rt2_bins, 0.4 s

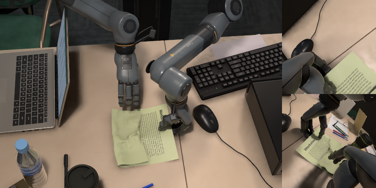R 483 -71 75, -7 -2 -100, 100 4 -7, 96, tips 17 -13 122, 29 106 123, 6 107 125, -18 107 121. L 617 40 32, 2 -55 -83, 8 -83 55, 18, tips 17 -30 123, 25 -64 124, 6 -64 124, -14 -62 121. Camera 1333 -57 1202, -59 1 -81, 2 100 0

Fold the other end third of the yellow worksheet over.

0 128 128 128 128 128 128 0 128 128 128 128 128 128 128 128 128 128 128 128 128 128 128 146 127 128 239 128 126 128 128 132 128 128 133 128 128 133 128
